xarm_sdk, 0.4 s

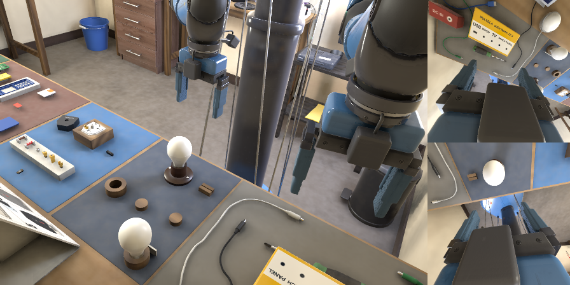R 313 -93 181, 1 0 -100, -30 -95 0, 94. L 608 192 282, 0 0 -100, 0 -100 0, 94. Base. Camera 949 105 570, -78 -19 -60, -30 95 9
right.set_servo_cartesian([313.4, -93.2, 180.8, 179.9, -0.5, -17.5])
right.set_gripper_position(847)
left.set_servo_cartesian([608.0, 192.3, 282.2, -180.0, 0.0, 0.0])
left.set_gripper_position(850)
base.move(0.0, 0.0, 0.0)

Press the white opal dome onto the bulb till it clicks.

right.set_servo_cartesian([310.8, -92.3, 181.7, 179.8, -0.1, -17.6])
left.set_servo_cartesian([608.8, 192.2, 281.7, -180.0, 0.0, 0.0])
base.move(0.0, -0.1, 0.0)
